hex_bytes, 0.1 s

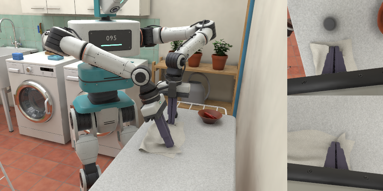R 96 446 730, 39 91 -12, -31 1 -95, 2. L 124 449 915, 0 100 0, 97 0 -26, 2. Camera 1345, 0 35 94, 100 -1 0

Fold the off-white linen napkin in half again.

8098037B1800800800FCB7FB7F07BA800800800F66
